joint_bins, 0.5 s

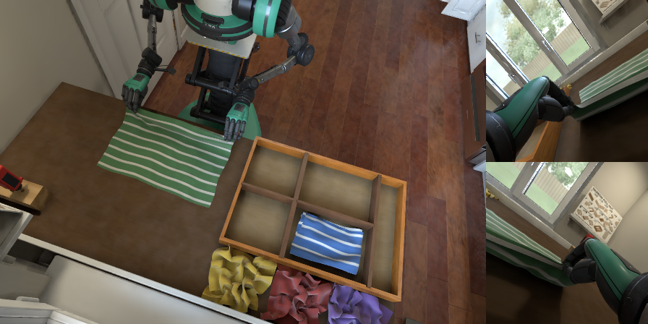R joints -22 29 -10 138 -34 -34 53, 452 -200 808, 64 0 -76, 76 0 64, 0, tips 14 48 121, 18 58 126, 4 52 124, -12 49 122, -28 51 110. L joints -19 28 -14 138 -37 -37 54, 452 182 808, 64 0 -77, -77 0 -64, 0, tips 15 -39 125, 21 -52 126, 5 -50 126, -12 -47 122, -27 -49 109. Torso joints 191. Base. Camera 1046 359 1764, -47 -8 -88, -30 95 7

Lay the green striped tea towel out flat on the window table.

76 87 139 123 65 182 155 0 128 128 128 128 128 128 128 128 128 128 128 128 128 128 128 72 91 140 123 59 181 162 0 128 128 128 128 128 128 128 128 128 128 128 128 128 128 128 128 128 128 128
